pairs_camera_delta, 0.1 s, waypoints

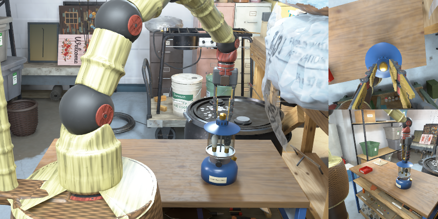R 228 15 1475, -1 94 34, 98 7 -16, 38. Camera 810, 1 -94 -35

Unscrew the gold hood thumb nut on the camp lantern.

position x=+0 y=+0 z=+0 rotation rx=+0.0 ry=-0.6 rz=-0.2 grip=-23
